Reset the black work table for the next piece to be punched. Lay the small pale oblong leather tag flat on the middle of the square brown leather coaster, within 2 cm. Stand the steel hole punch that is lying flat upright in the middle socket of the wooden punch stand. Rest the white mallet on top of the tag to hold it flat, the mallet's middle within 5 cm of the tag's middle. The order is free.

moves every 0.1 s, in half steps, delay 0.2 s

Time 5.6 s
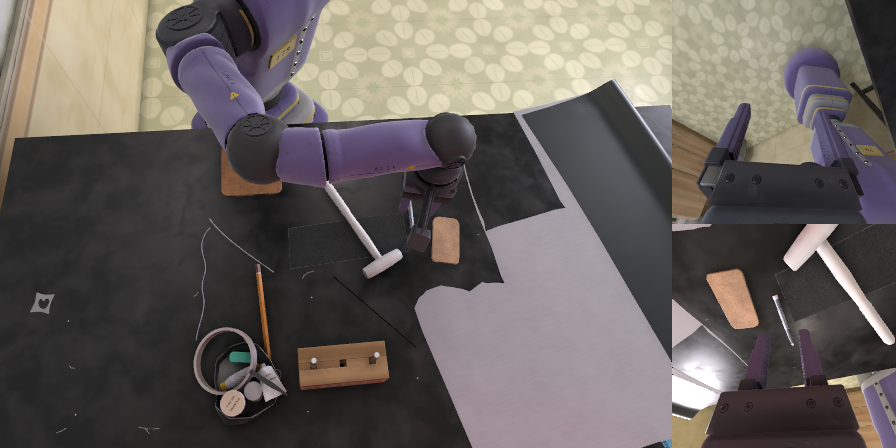C566 R540665329500600500400500510030e484620327 L570631422500600500437500422068e543596471

R498512499501484498500
R497506500501490498500
R497502500500494500500
hold
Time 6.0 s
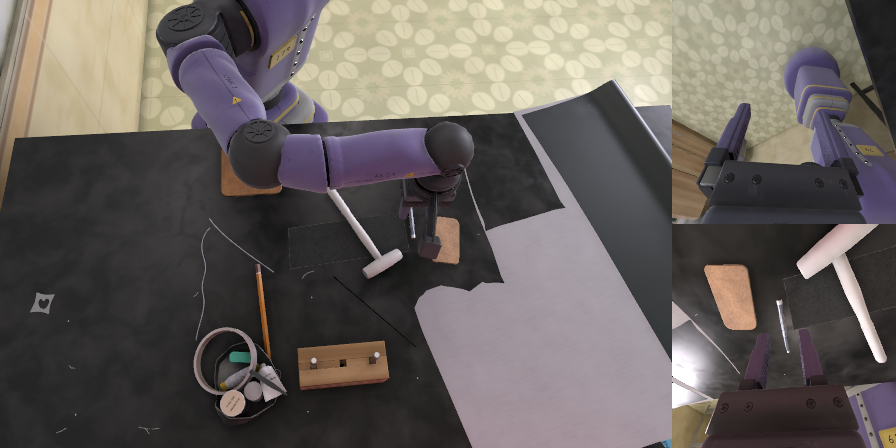C566 R541668329500600501400500495030e484623327 L570631422500600500437500422068e543596471

hold
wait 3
R493498502
hold
hold
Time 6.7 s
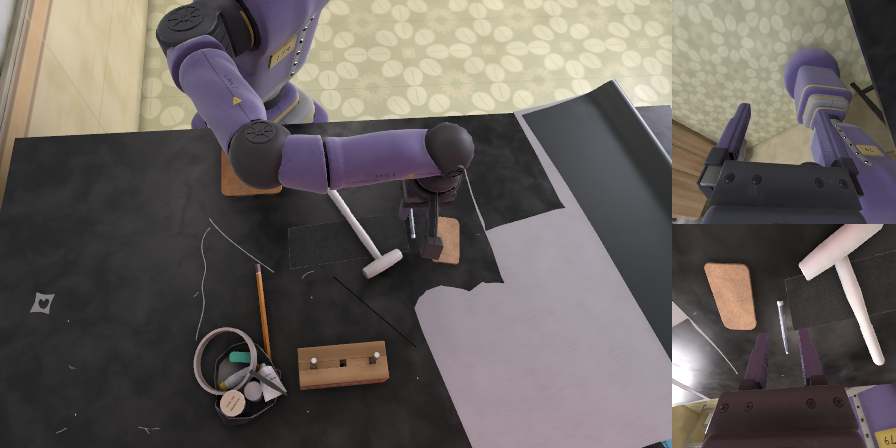C566 R541668329499600500400499494030e484623327 L570631422500600500437500422068e543596471

hold
R497506500
R497514500
R498518499
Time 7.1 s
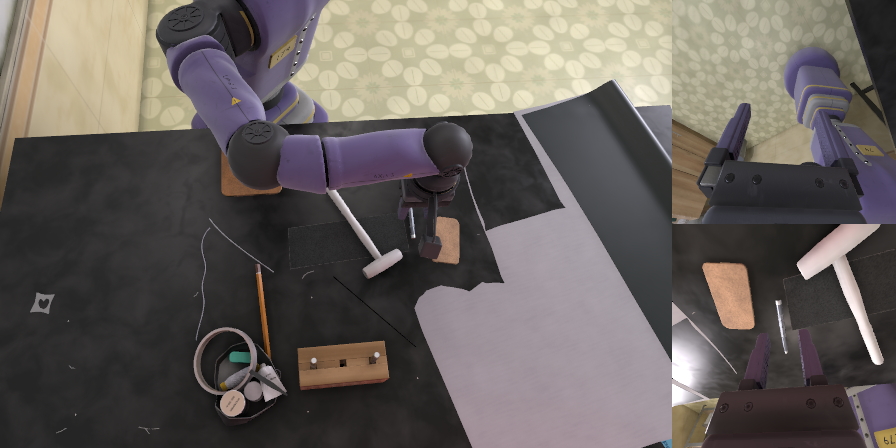C566 R540668329499600500400499494030e484623327 L570631422500600500437500422068e543596471

R501522498498502499500
R501522498
R498522499
R498520499
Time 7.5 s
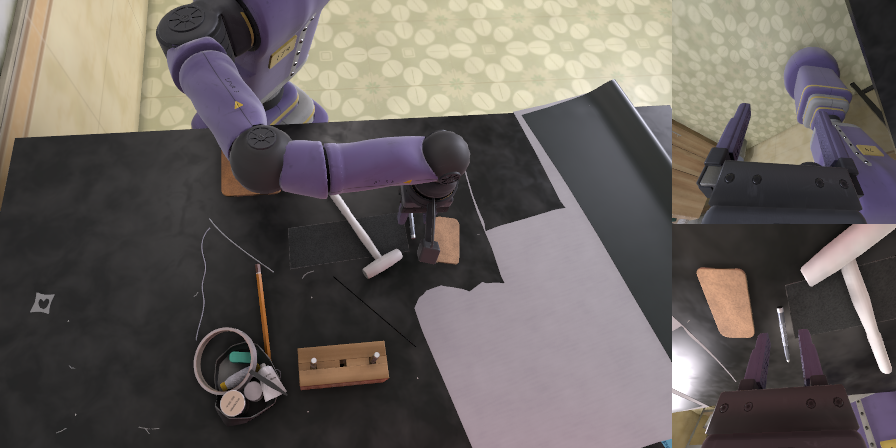C566 R541673329500600500400500495030e484625327 L570631422500600500437500422068e543596471

R498516499
R496512499
R494508501e506500502
R496504502
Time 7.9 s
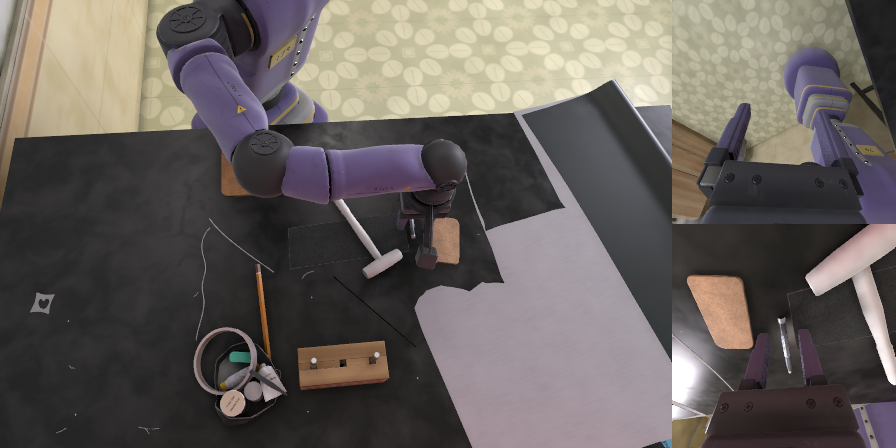C566 R541677328500600500400500495030e485627326 L570631422500600500437500422068e543596471

hold
hold
R497500500500502500470
hold
hold
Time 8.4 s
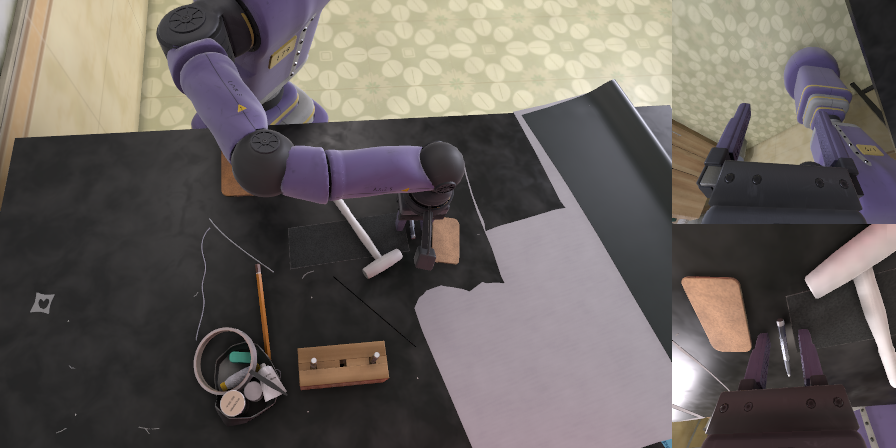C566 R541678328500600500400500495030e485627326 L570631422500600500437500422068e543596471

hold
hold
hold
hold
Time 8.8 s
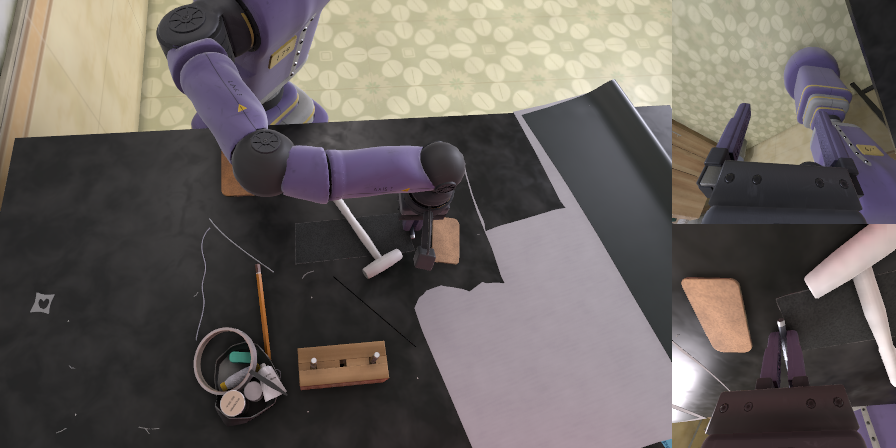C566 R541678328499600500400499496006e485627326 L570631422500600500437500422068e543596471

hold
R497496500
R496490502
R498484503
R498480503
R498478503
R496478502
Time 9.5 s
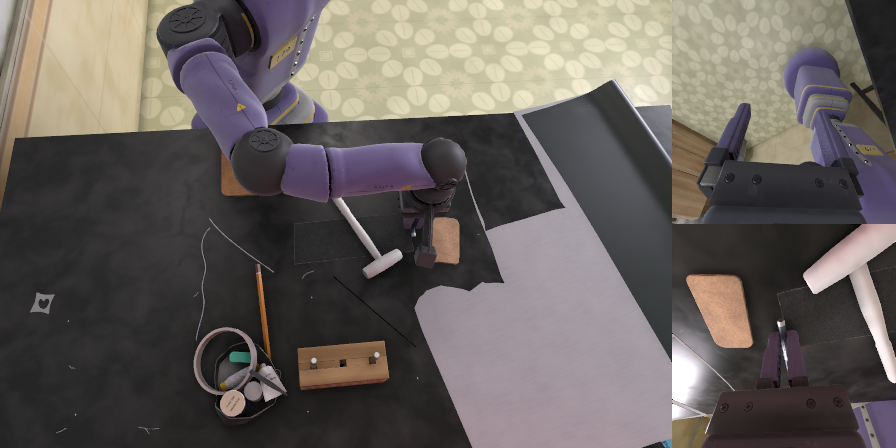C566 R541676329500600500400500496006e485626327 L570631422500600500437500422068e543596471

R496482502
R497486500
R497492500
hold
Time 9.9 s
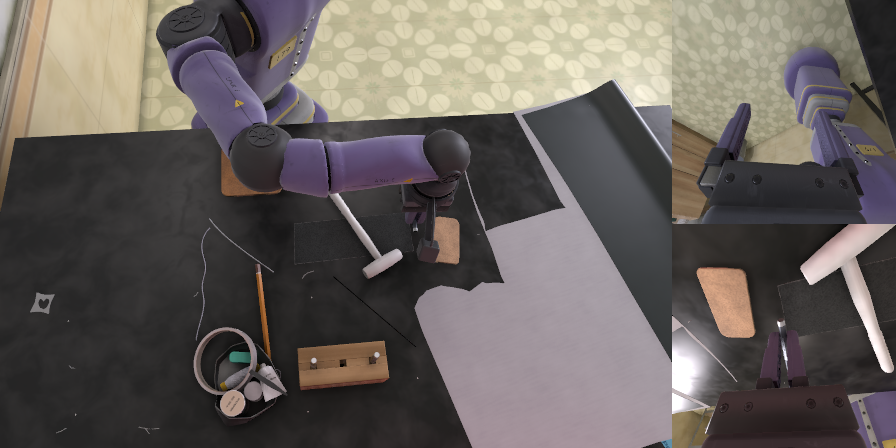C566 R541672329500600500400500496006e485624327 L570631422500600500437500422068e543596471

hold
R497496500498500499500
R497492498496500499500
R497486495491500498500
R497480495488498499500
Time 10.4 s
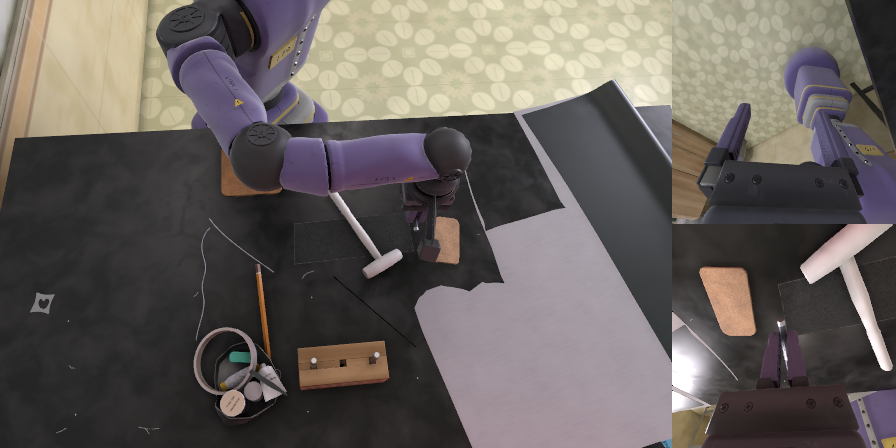C566 R541671329500600499400500496006e484624327 L570631422500600500437500422068e543596471

R493474492484498498500
R490470490478500498500
R486468486476500499500
R482468481473500499500
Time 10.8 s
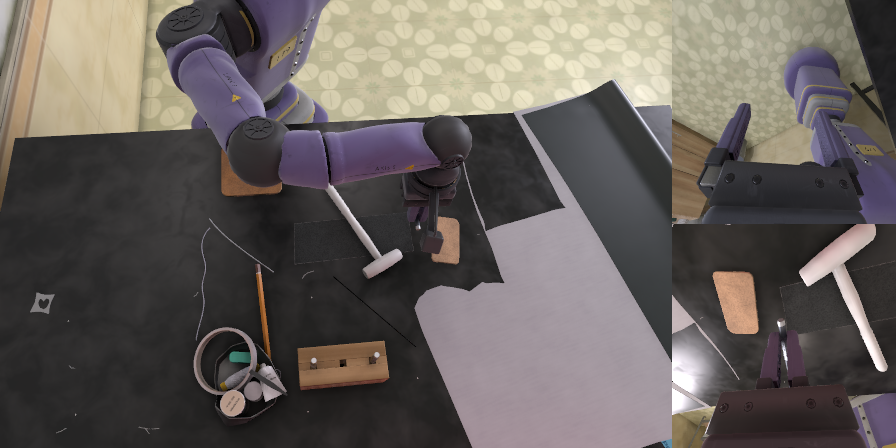C566 R541667327501600490400501495006e484621327 L570631422500600500437500422068e543596471

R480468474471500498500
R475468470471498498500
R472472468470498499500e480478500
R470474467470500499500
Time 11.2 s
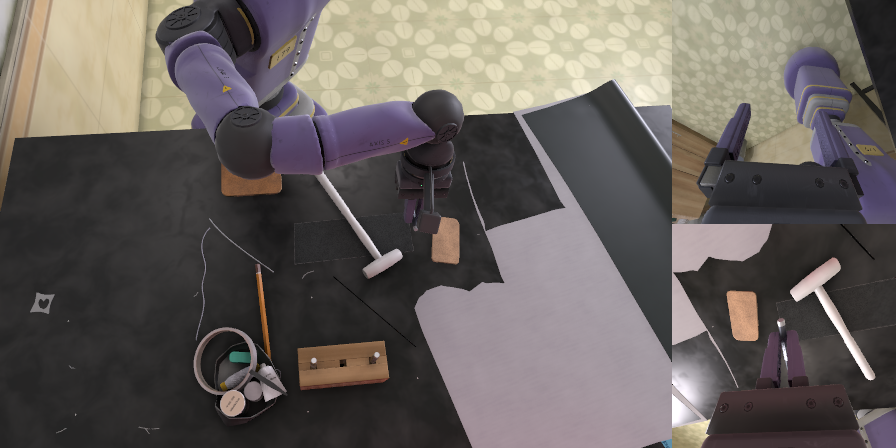C566 R538660323503595470400501494006e481616327 L570631422500600500437500422068e543596471

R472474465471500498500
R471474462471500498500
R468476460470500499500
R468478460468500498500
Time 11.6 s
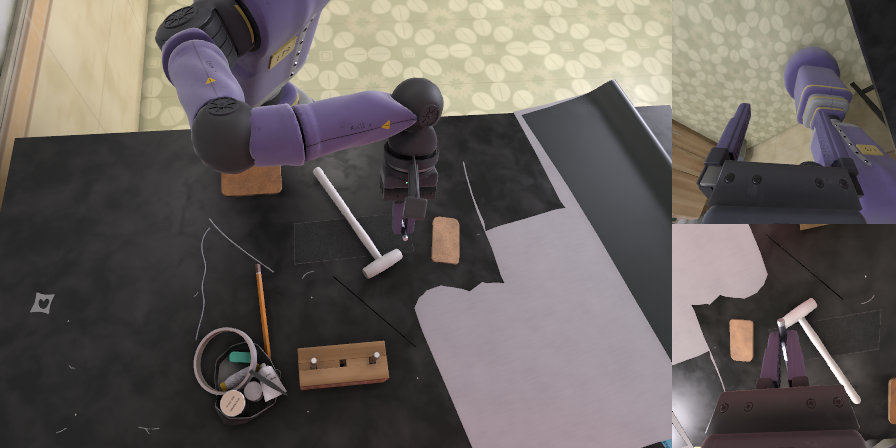C566 R532654315505586450400501493006e475612326 L570631422500600500437500422068e543596471

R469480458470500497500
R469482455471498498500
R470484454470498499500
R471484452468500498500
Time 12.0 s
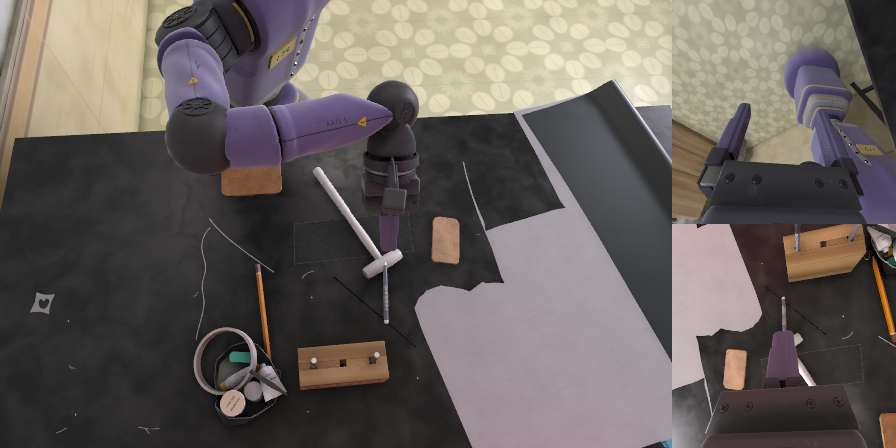C566 R526650306506572431400502493000e468611325 L570631422500600500437500422068e543596471

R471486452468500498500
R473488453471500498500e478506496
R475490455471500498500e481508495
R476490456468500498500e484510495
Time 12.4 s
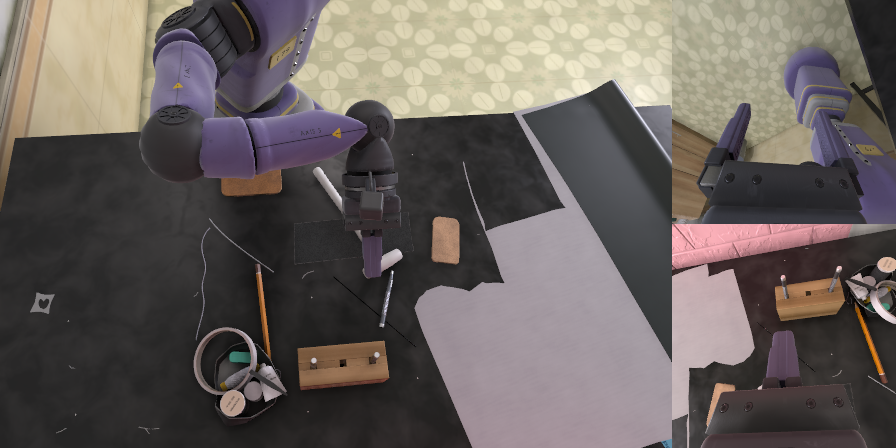C566 R520646295508554416400501491000e461613323 L570631422500600500437500422068e543596471

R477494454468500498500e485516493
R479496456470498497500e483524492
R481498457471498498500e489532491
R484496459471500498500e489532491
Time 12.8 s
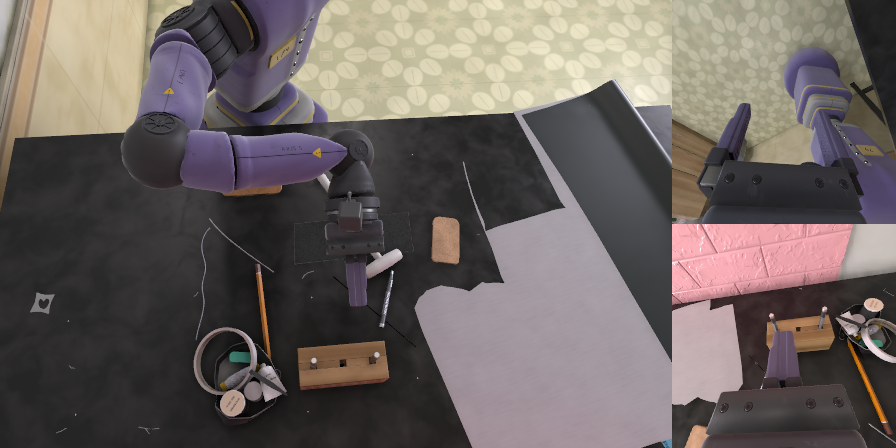C566 R515645285509534406400501491000e457615322 L570631422500600500437500422068e544596471

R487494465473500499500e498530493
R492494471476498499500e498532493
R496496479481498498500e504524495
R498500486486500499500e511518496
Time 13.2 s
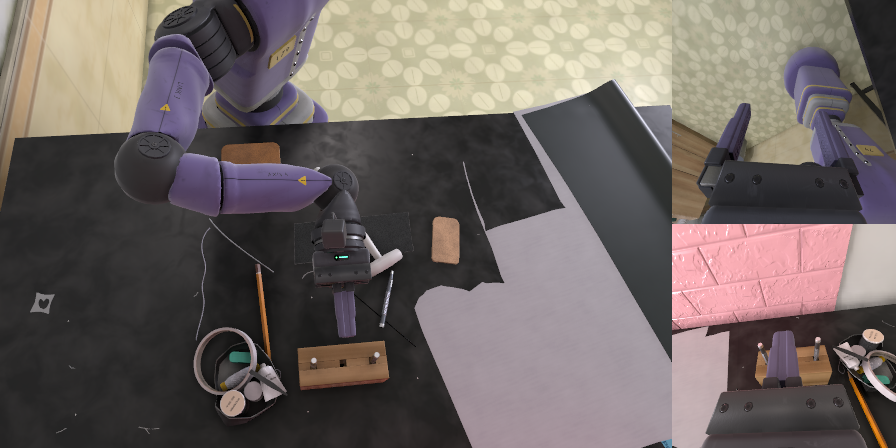C566 R512644275510513401400500490000e453622320 L570631422500600500437500422068e544596471

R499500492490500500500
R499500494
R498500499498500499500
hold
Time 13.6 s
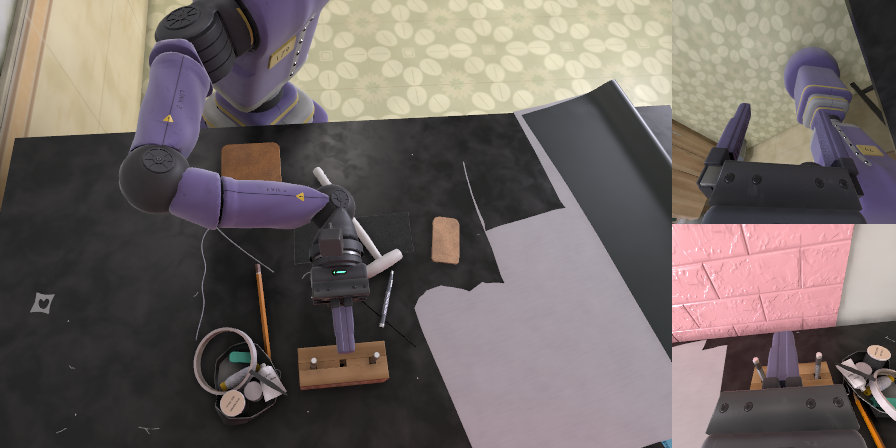C566 R512644271511501401401500489000e453626319 L570631422500600500437500422068e544596471

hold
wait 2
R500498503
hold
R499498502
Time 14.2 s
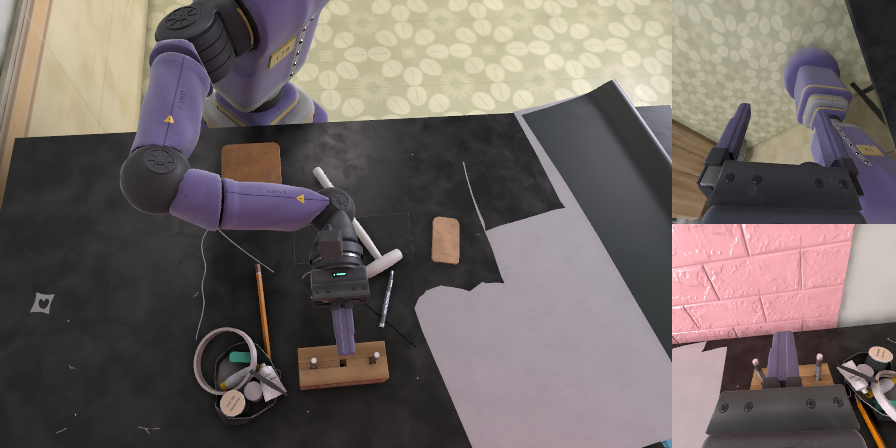C566 R512644271511501401401500489000e453626319 L570631422500600500437500422068e543596471

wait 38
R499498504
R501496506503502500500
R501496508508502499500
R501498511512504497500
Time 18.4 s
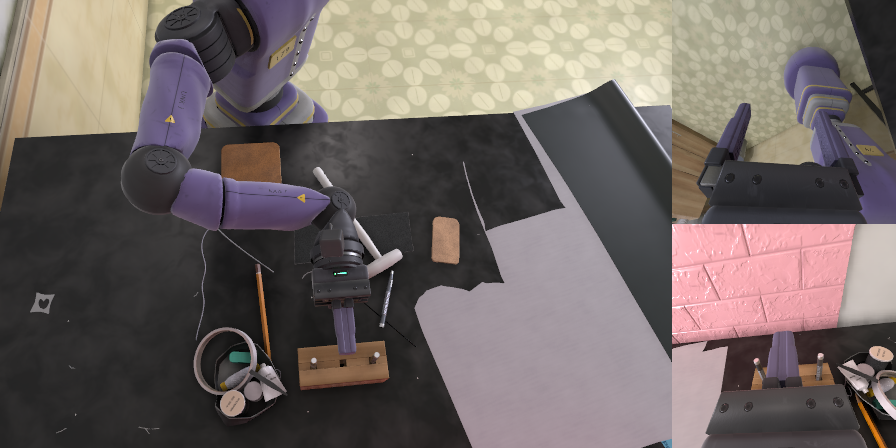C566 R512644271510501401401500490000e454626319 L570631422500600500437500422068e543596471

R503500512518506496500
R506502515524506496514
R506500518527508495506
R510500520528510494508
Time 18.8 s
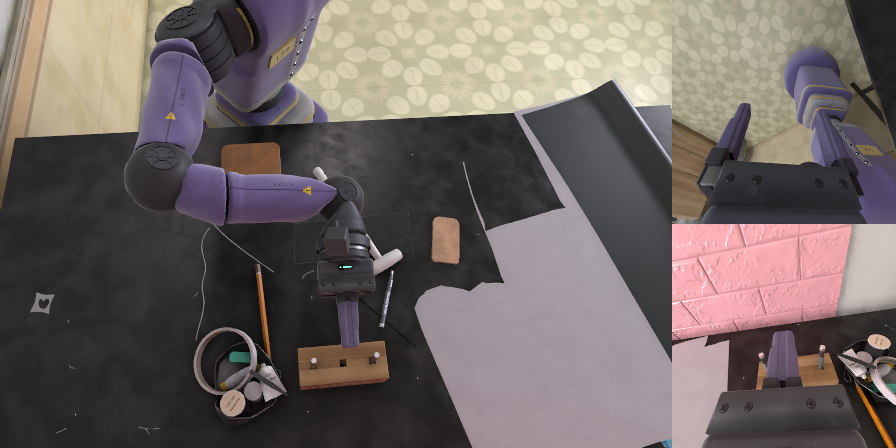C566 R513644273507512401400503493000e455625319 L570631422500600500437500422068e543596471

R511500521532510492500
R510502523533510493500
R508506522533510493503
R511508521533510493505
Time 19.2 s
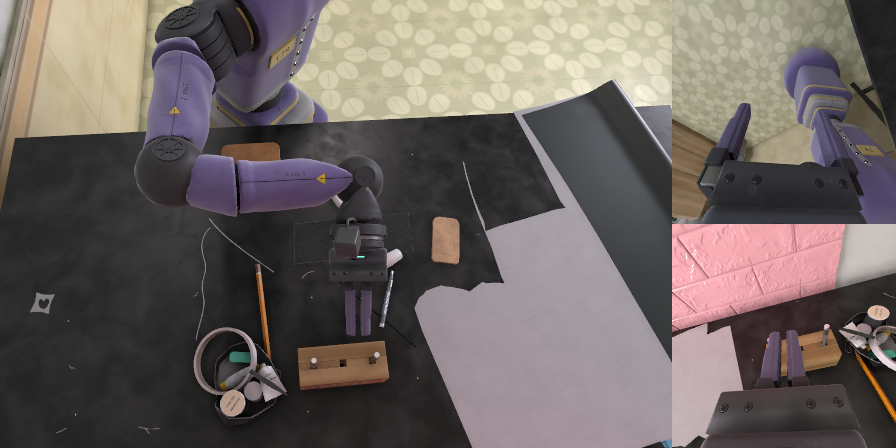C566 R516645278501535406400509502006e459622320 L570631422500600500437500422068e543596471

R512510520532510495500
R512512520532508495503
R512512520533508493500
R512510520533510493503
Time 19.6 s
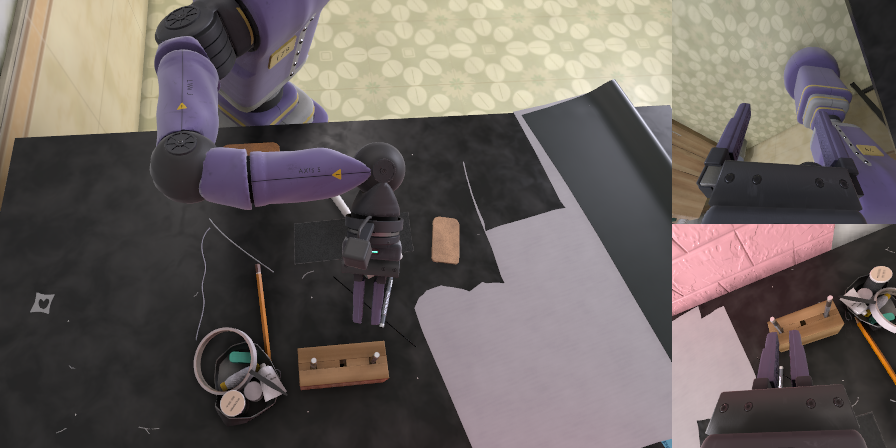C566 R519647282496557418401511512014e463621321 L570631422500600500437500422068e543596471

R512512520533510493500
R512516517532510492503e528496507
R510516516532510492500
R510514516533510493503
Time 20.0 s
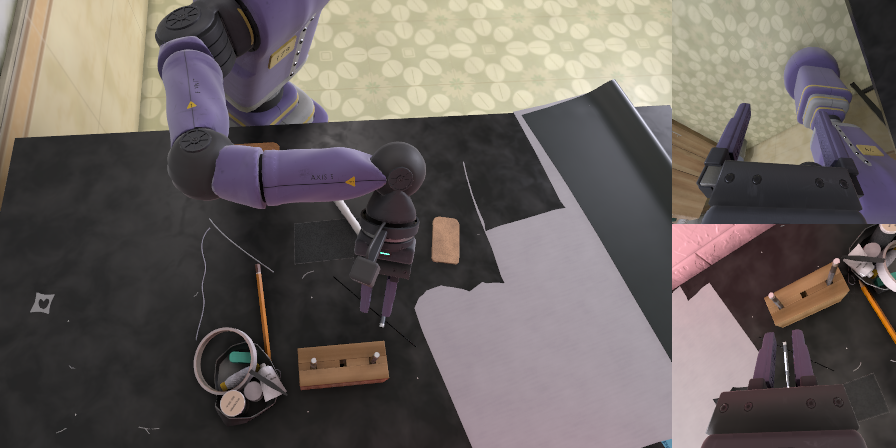C566 R522650286494576436403511522020e468620322 L570631422500600500437500422068e543596471

R510518516533510493500
R509520517531508493503
R509520517531508493500
R509520515533510493500
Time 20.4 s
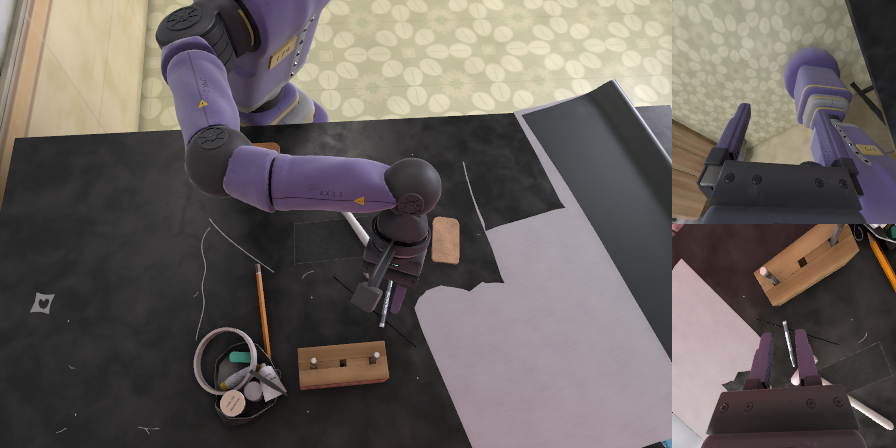C566 R525654289494590457406510532026e473620323 L570631422500600500437500422068e543596471

R507524513533510493500
R506524515533510493500
R506526512532510492500
R504528511529508495500
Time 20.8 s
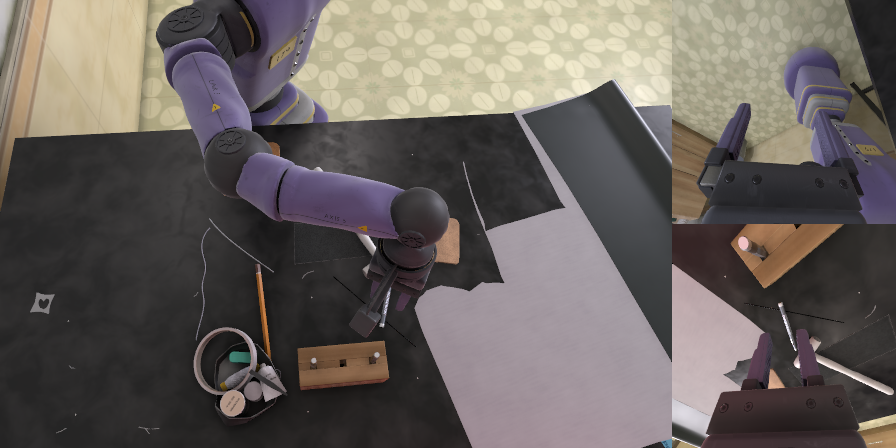C566 R528659292497598482409504541026e477623324 L570631422500600500437500422068e543596471

R501526508518506496500
R499526507507502498500
R496524505
R498520503
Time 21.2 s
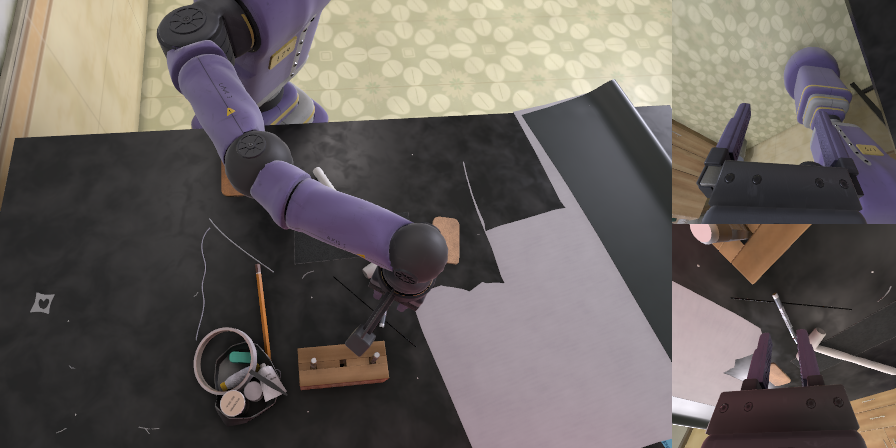C566 R529665294500600500411500546026e483626326 L570631422500600500437500422068e543596471

R498518503
R499516504
R498510503
R495506503
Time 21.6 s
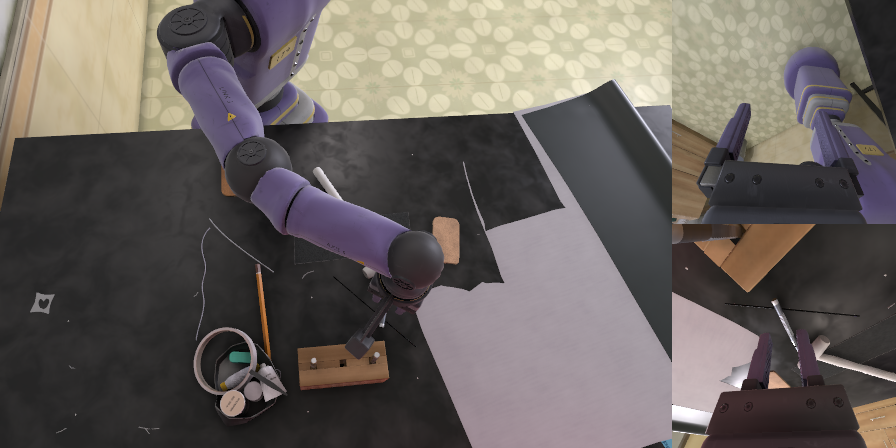C566 R529670294500600500411500546026e482629325 L570631422500600500437500422068e543596471

R495502503
hold
hold
hold
hold
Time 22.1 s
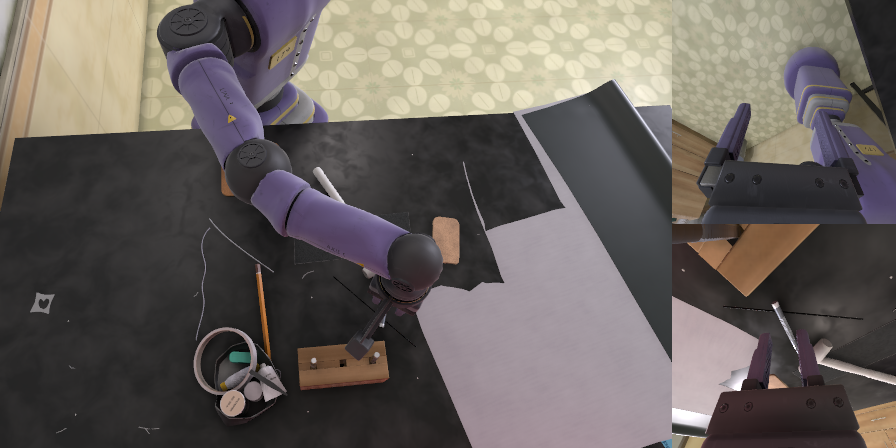C566 R530671294500600500411500546026e482630325 L570631422500600500437500422068e543596471

R493500505
hold
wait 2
R496504505
R496508505
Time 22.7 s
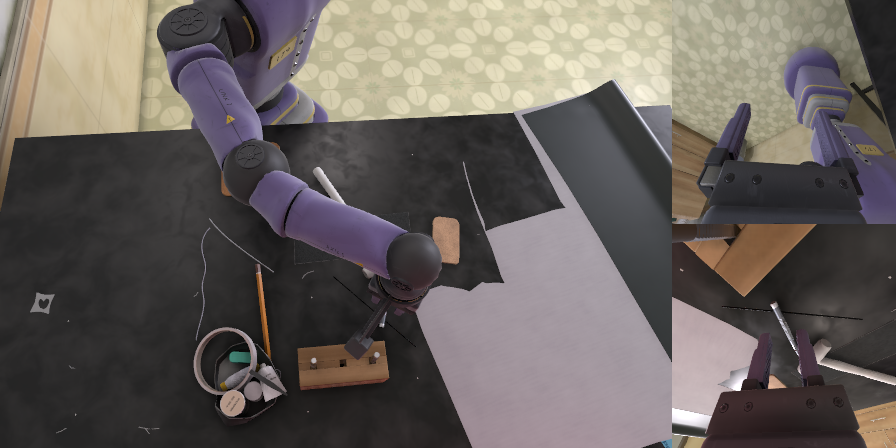C566 R529672294500600500411500546026e482630325 L570631422500600500437500422068e543596471

R495514503
R495518503
R496518505
R495516506
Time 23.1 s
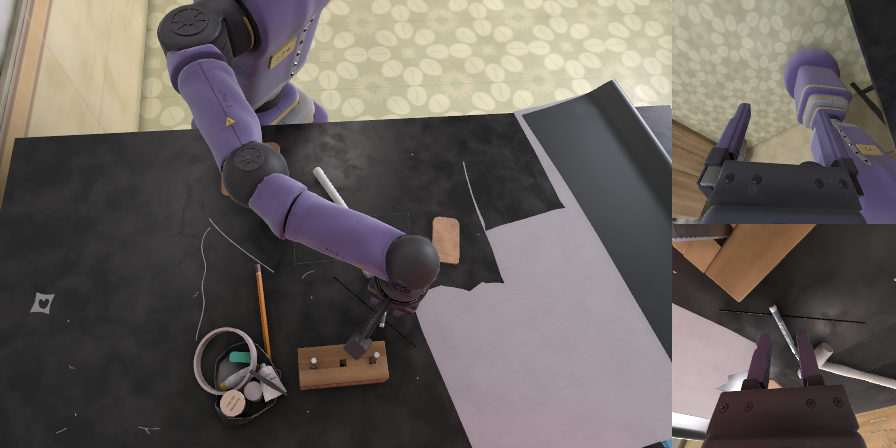C566 R529674294500600500411500546026e481631324 L570631422500600500437500422068e543596471

R495514506
R496510505
R498506503
R496504502
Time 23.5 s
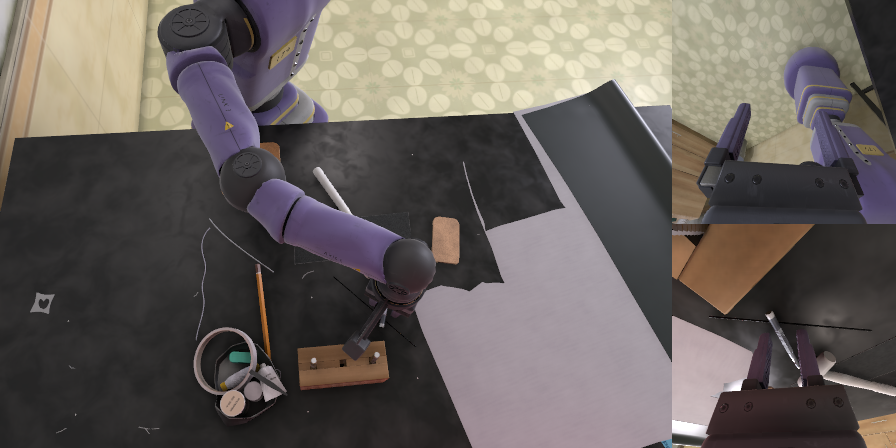C566 R529678294500600500411500546026e480633324 L570631422500600500437500422068e543596471

hold
L497500500
hold
R496502502500500500495
hold
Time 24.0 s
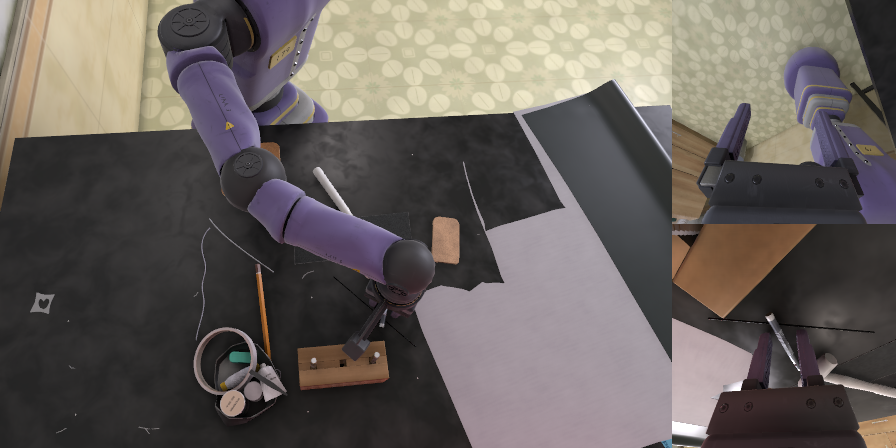C566 R529678294500600500411500546026e481633324 L570631422500600500437500422068e543596471

hold
R498502503500500500495
hold
R498502503500500500495
hold
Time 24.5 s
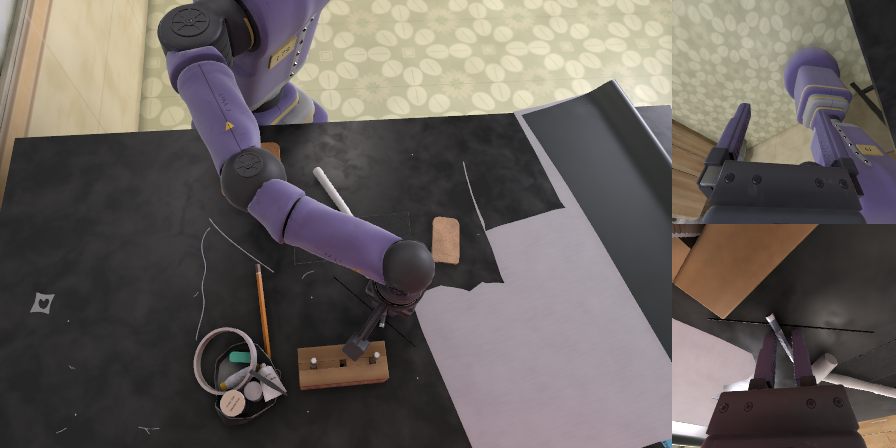C566 R529678294500600500411500546016e481633324 L570631422500600500437500422068e543596471

R495502503500500500497
hold
R495502503499500502497
hold
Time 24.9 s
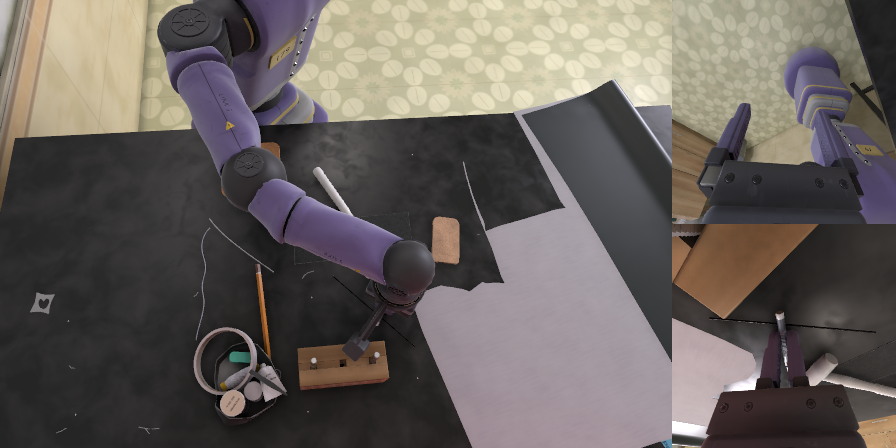C566 R529678294500600500411500546007e481633324 L570631422500600500437500422068e543596471

R496502502500500500500
R496502502500500500505
hold
hold
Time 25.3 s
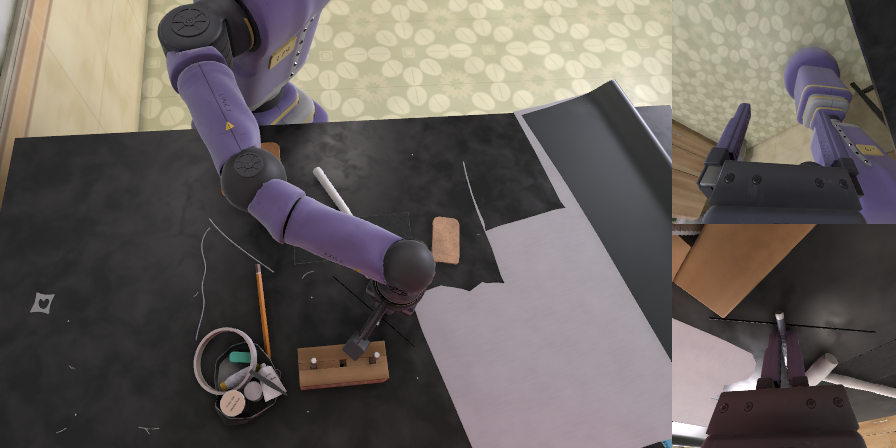C566 R529678294500600500411500546006e481633324 L570631422500600500437500422068e543596471

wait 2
R496500502
R495498503
R496492502
R498486503
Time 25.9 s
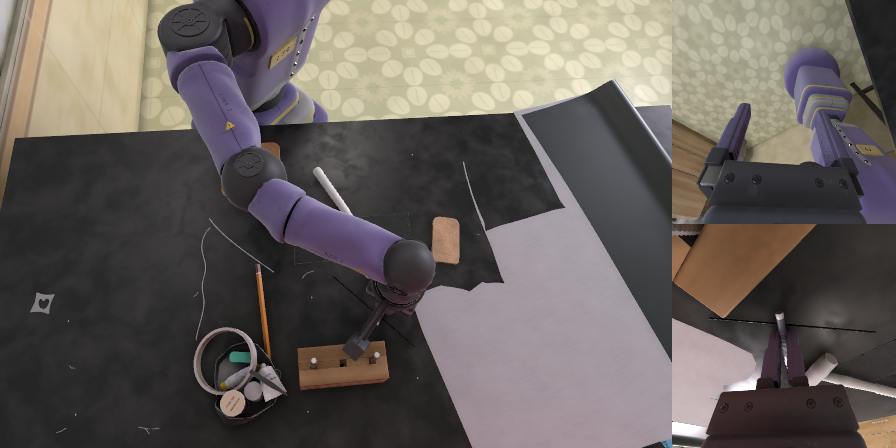C566 R529678294500600500411500546006e481633324 L570631422500600500437500422068e543596471

R496482505
R496478505
R496474505
R496470505
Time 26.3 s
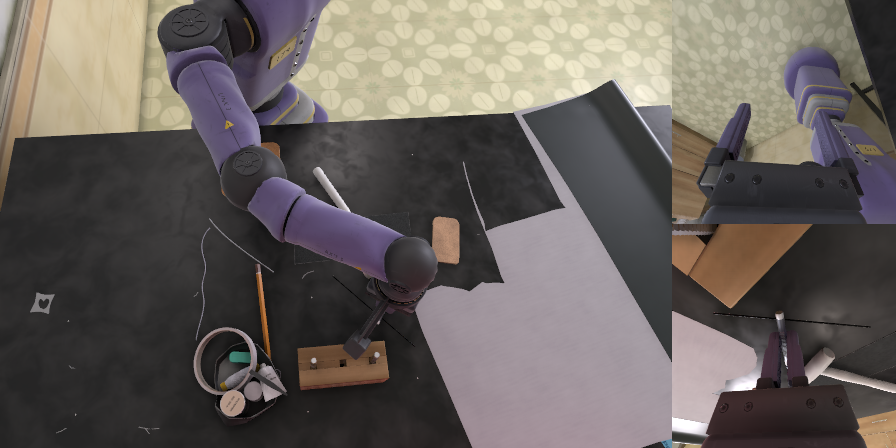C566 R529676294499600500411500546006e481632324 L570631422500600500437500422068e543596471

R493468505489496501500e498482499
R490466503479494504500e484480498
R488468499473492505500e488482496
R488472496472492506500e491484498
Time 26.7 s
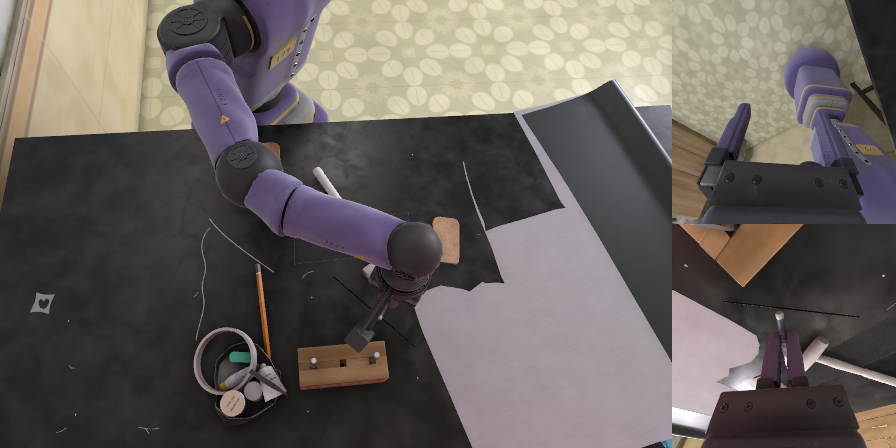C566 R529669295499600494410502544006e480629324 L570631422500600500437500422068e543596471

R488472496472492506500
R488470496471492505500
R488470493471492505500
R488470493472492506500
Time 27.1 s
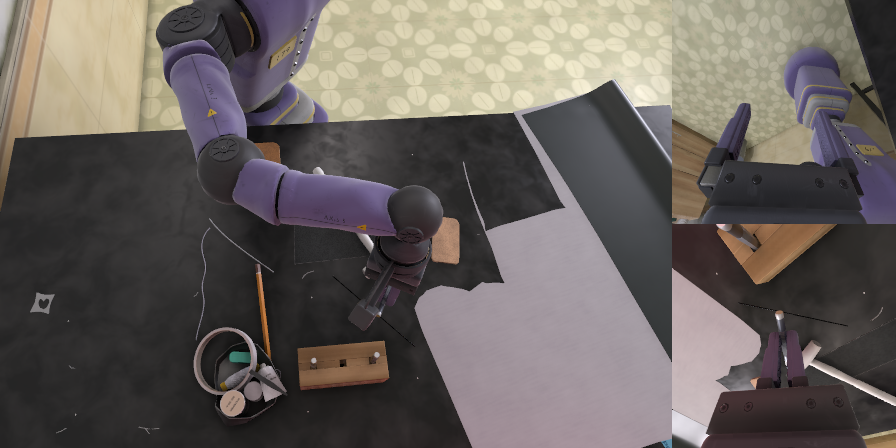C566 R527663293496596473408507538006e475625323 L570631422500600500437500422068e543596471

R488474493472492506500
R486476492471492505500
R485478490471490505500
R483478492472490506500
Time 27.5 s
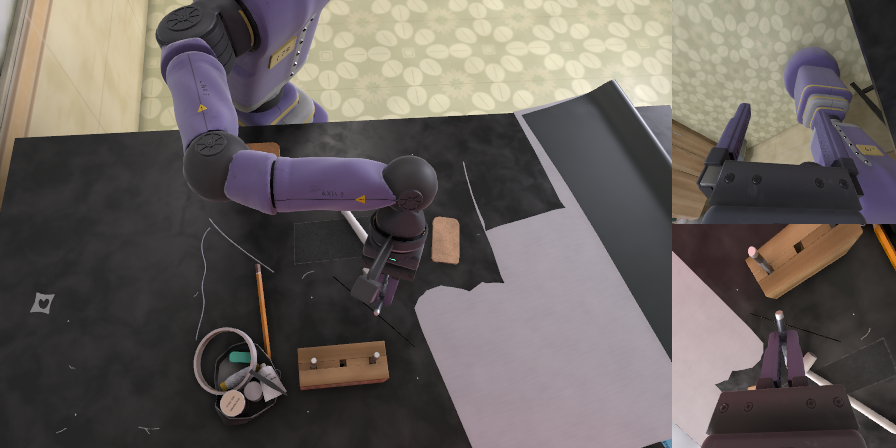C566 R525657291494587452405511530006e472622322 L570631422500600500437500422068e543596471

R483478489472492506500
R483480489472492506500
R481482488469492507500
R483482486469492507500
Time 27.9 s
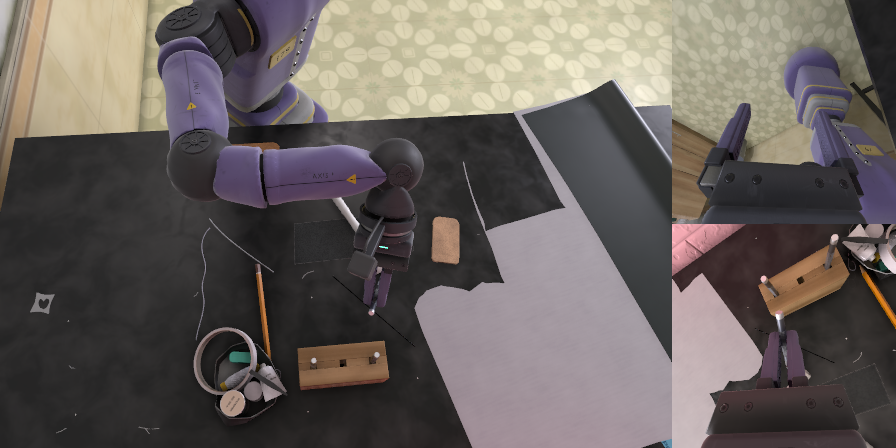C566 R521652289495574433403512521006e468621321 L570631422500600500437500422068e543596471

R484484485471492505500
R484488485472492506500
R482490484472492506500
R484490482471492505500e486500499
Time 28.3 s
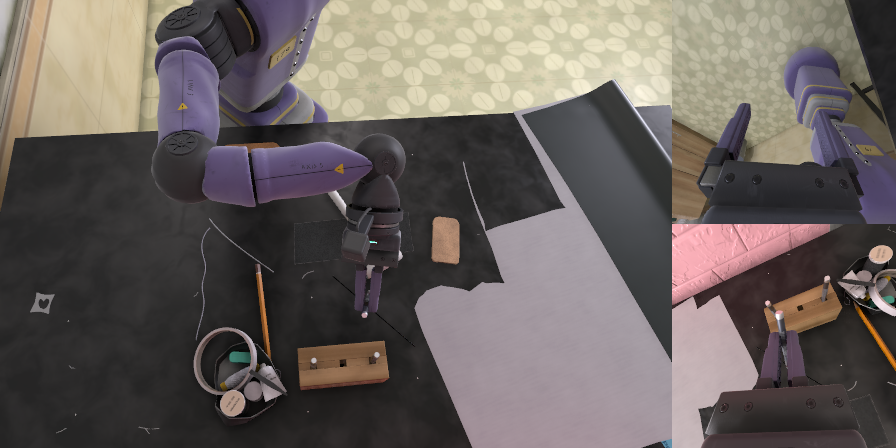C566 R518649286497557418401512512006e464621321 L570631422500600500437500422068e543596471

R485492480471492505500
R485492480472492506500
R485494480471492505500
R488496480471490505500
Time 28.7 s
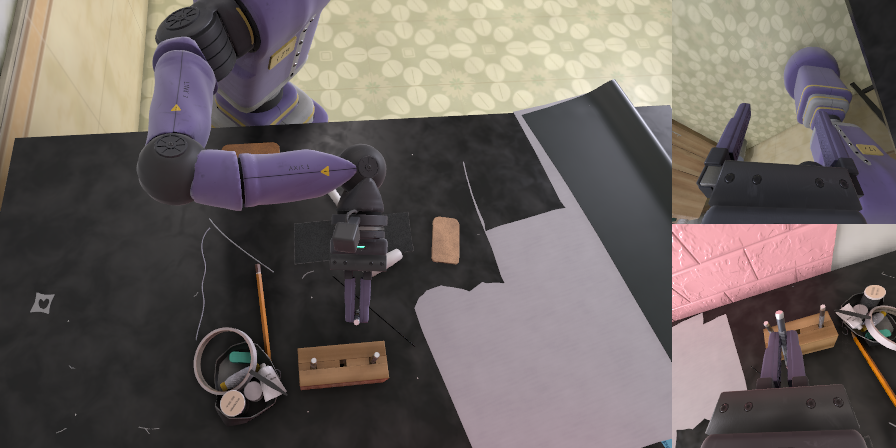C566 R515647281500538407400509503006e459621320 L570631422500600500437500422068e543596471

R490496480471490505500
R492498481472492506500
R494500482473492505500
R495498483476494504500
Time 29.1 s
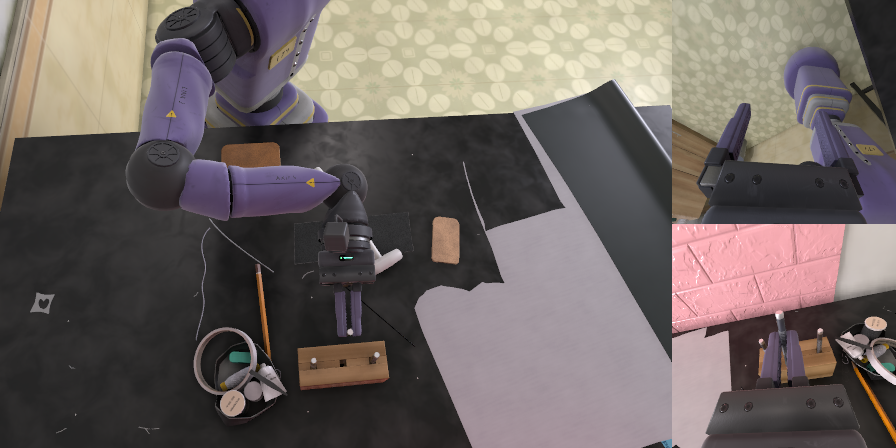C566 R513646276506516402400505495006e456624320 L570631422500600500437500422068e543596471

R497500485482496504500
R497502488490498503500
R496500492
R497500495498498499500
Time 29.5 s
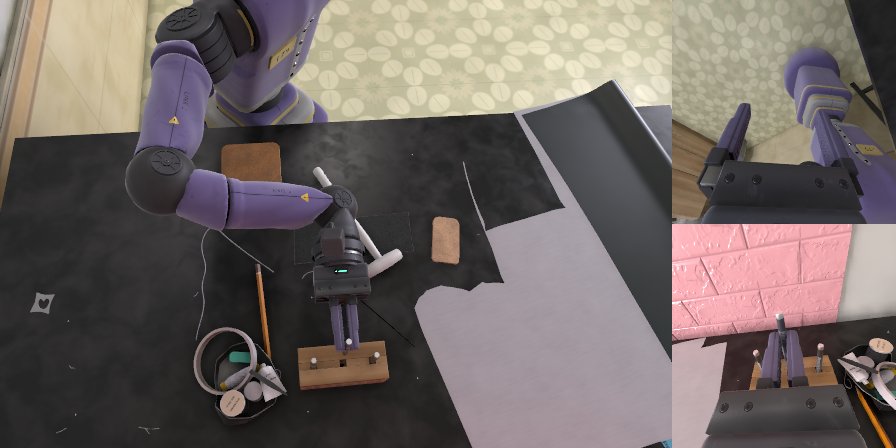C566 R512647272510501400400500490006e455626319 L570631422500600500437500422068e543596471

R498500496
R498500499500500500500
hold
hold
